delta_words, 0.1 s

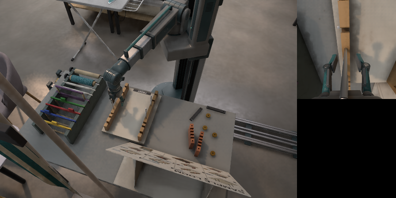R -193 1042 738, 0 100 0, 95 0 -32, 52. Base. Camera 1109, -1 81 59, 100 1 0

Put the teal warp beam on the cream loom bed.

R up 12 B500500500
